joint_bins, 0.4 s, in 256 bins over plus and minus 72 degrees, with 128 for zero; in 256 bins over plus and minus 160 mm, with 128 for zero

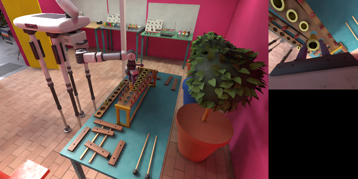R joints 55 104 -89 77 -76 94 -33, 811 -164 323, 0 0 -100, 83 -57 0, 40. Torso joints 661. Base. Camera 1175 -1061 933, -29 76 -58, 93 36 1

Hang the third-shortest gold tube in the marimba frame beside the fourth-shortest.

128 126 126 128 126 126 128 63 128 128 128 128
